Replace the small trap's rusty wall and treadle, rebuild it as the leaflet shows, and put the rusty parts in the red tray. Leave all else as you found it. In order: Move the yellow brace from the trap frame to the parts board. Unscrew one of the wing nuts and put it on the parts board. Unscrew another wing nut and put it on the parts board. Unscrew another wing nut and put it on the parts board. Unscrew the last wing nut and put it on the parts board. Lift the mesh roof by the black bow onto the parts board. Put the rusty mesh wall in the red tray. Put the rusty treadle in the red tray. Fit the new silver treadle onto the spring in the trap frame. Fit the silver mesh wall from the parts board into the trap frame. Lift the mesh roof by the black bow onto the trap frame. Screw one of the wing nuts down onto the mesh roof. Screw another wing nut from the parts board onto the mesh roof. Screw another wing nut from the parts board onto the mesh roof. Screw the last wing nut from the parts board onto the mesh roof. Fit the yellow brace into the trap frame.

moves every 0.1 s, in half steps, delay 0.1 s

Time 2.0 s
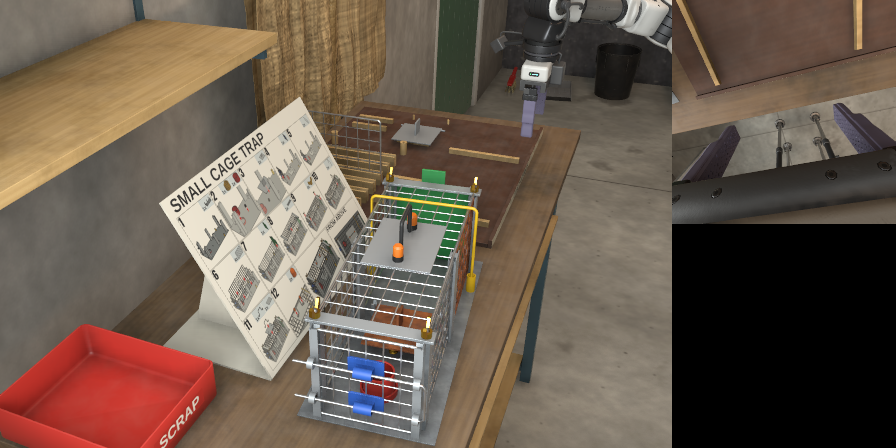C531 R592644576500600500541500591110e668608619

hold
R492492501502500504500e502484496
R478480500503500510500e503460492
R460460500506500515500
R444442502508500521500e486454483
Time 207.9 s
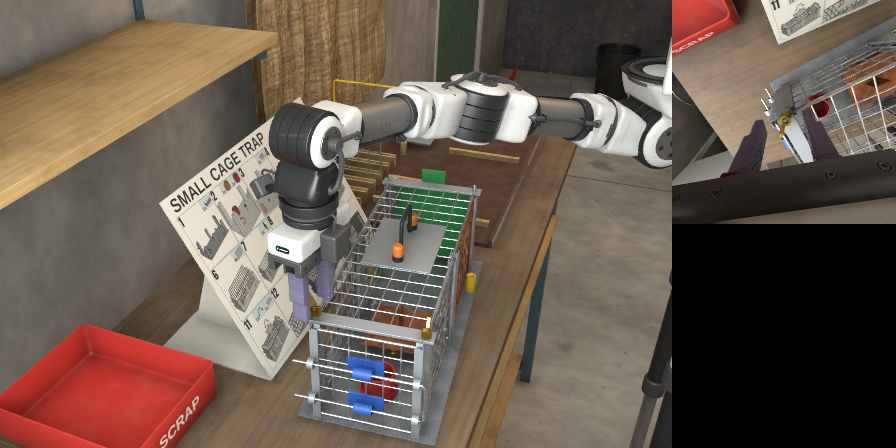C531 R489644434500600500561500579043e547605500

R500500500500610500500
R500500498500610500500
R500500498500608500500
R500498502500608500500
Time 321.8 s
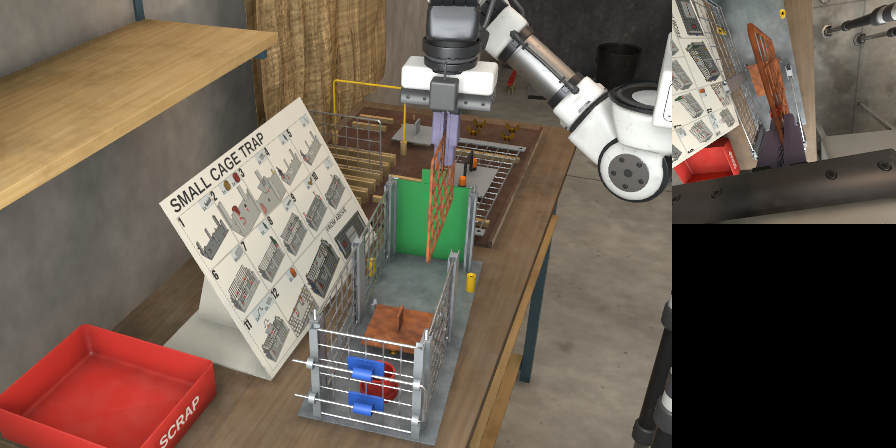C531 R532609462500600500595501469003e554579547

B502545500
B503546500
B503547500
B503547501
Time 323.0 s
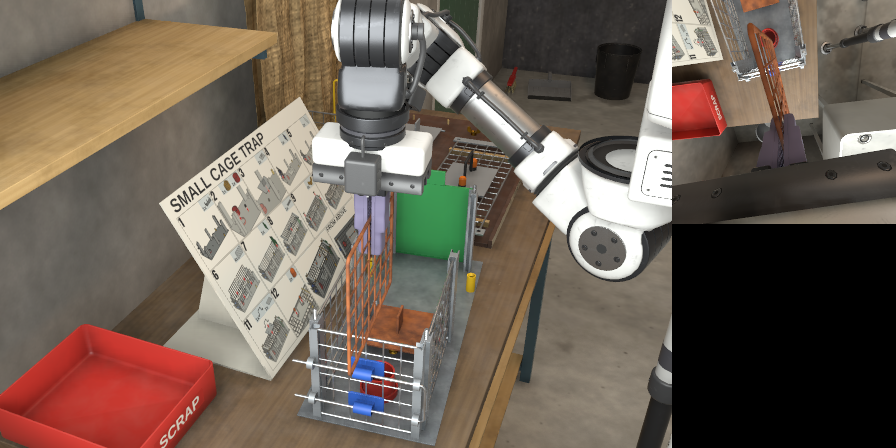C531 R505609411500600500595500469003e527579496

B502541501
B502539501
B502537500
B502535500
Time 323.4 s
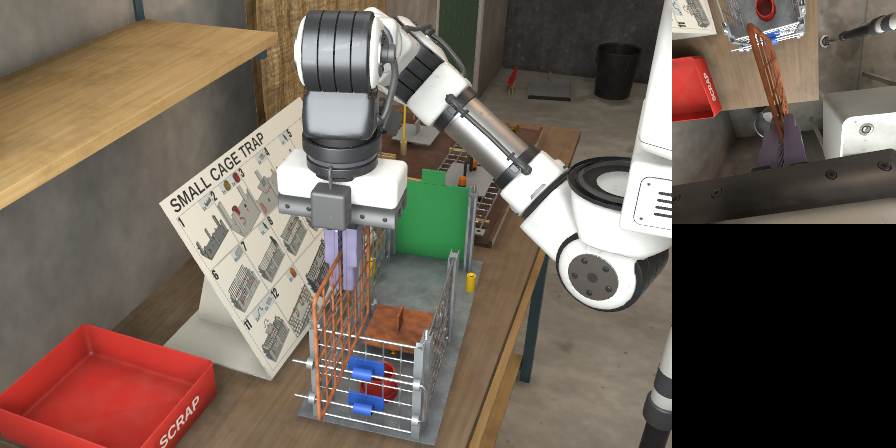C531 R498609396500600500595501470003e520579480

B502533500
B502530500
B501527500
B501524500
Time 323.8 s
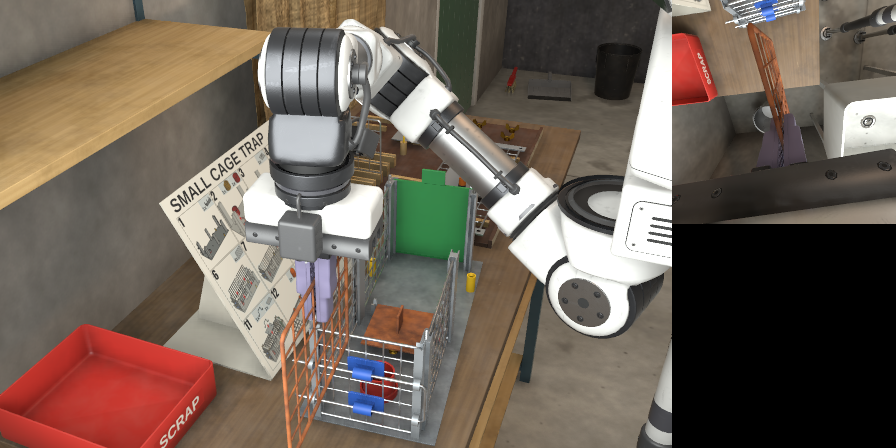C531 R492609384500600500595501469003e513579468

B501520501
B501517500
B501514500
B500511500
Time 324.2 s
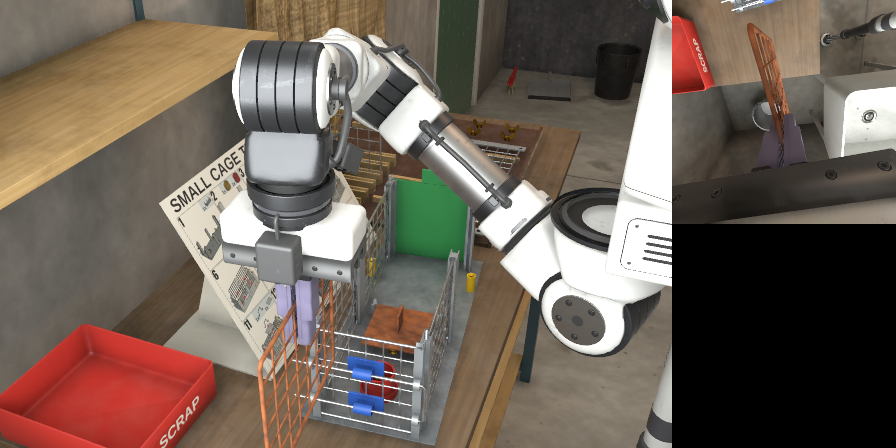C531 R488609377500600500595500470003e509579460

B500507500
hold
hold
hold
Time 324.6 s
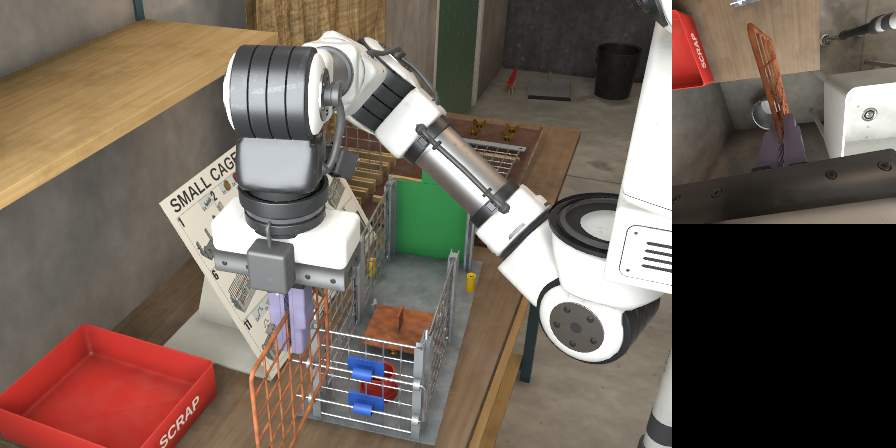C531 R487609374500600500595501470003e508579457

hold
hold
R492504505502494500500
R485508512504486498500
R476514521506478497500
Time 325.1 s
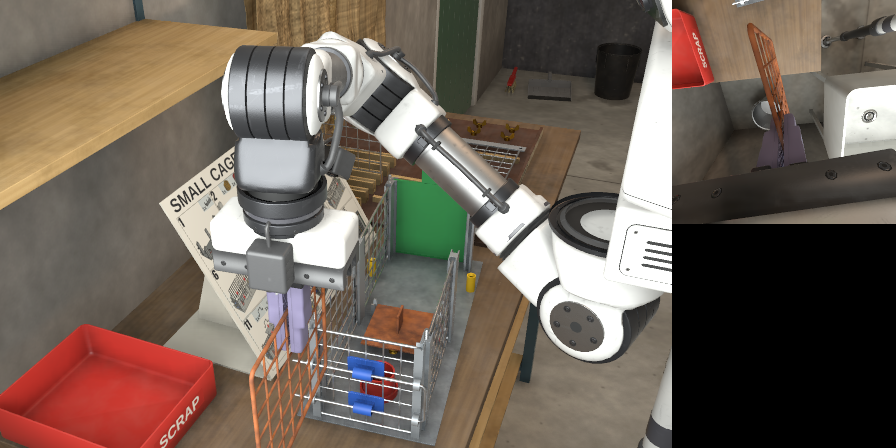C531 R487609375500600501596501472003e508579458

R471516525508472497500
R469518528508468497500
R469518528508466497500
R469520530508468497500
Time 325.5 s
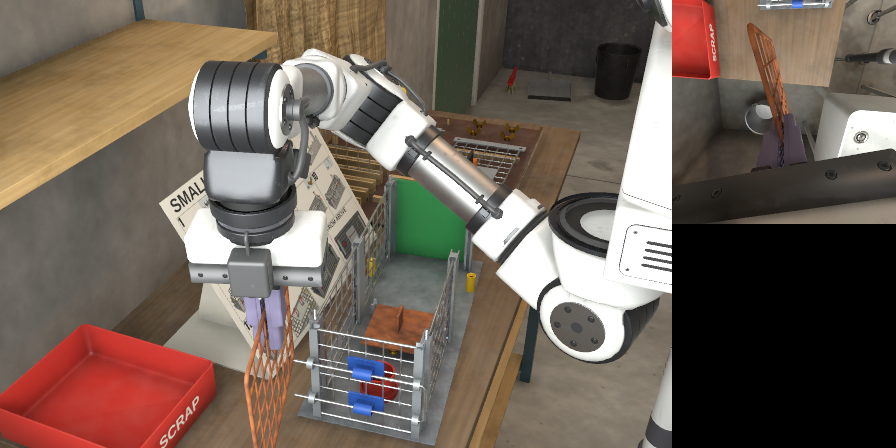C531 R481613380501600506600499492003e505584458

R469520530510468497500
R467518528510468497500e498508504
R467516528510468497500e507494505
R467516530508468497500
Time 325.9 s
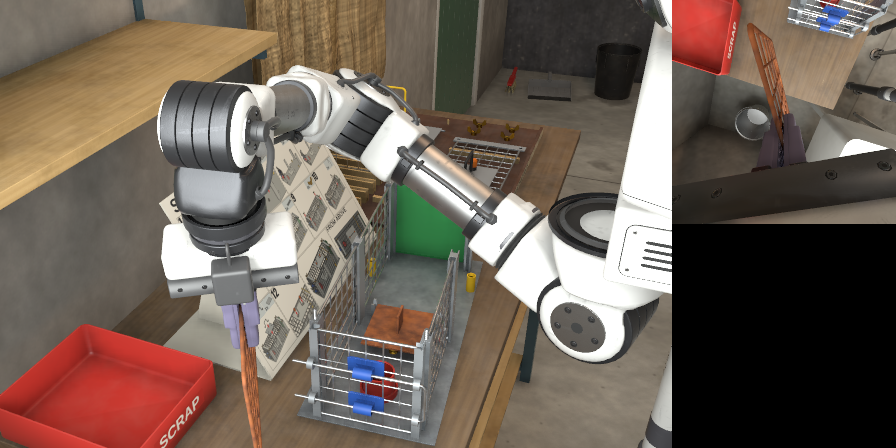C531 R474617386502599513599496515003e503589459

R467518530508468499500
R467520528508468497500e496514504
R467520528510468497500
R467518528510468497500e501504506
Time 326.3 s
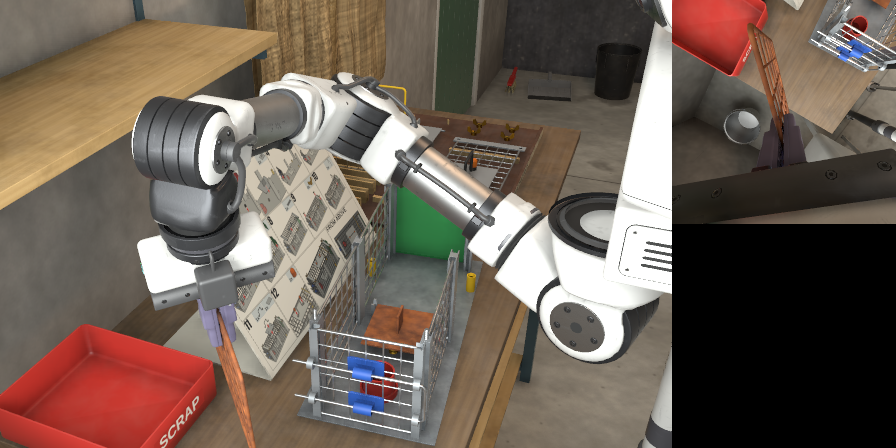C531 R467621392500598518593493537003e502590460

R465518530508466497500
R467518530508466497500e505500508
R467518528508468497500e511492507
R469516526508468497500e515482504
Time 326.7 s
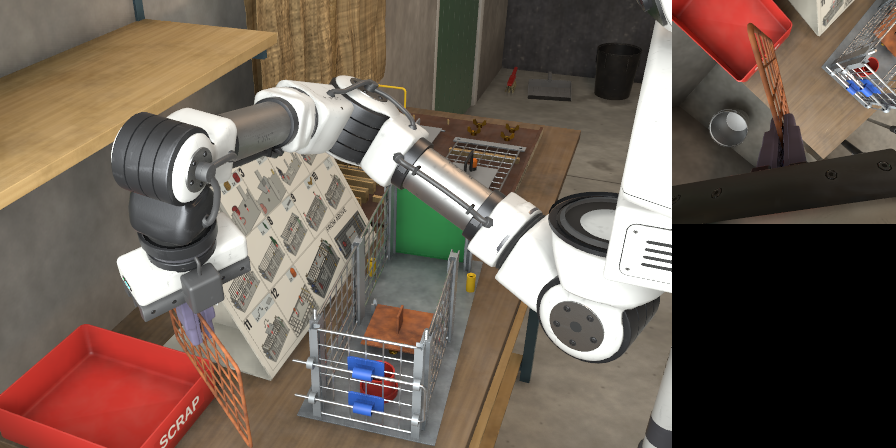C531 R461625398498597524581488557003e502592461

R469516526508468497500
R467518528510468497500
R465520528510468497500
R465520526508468497500
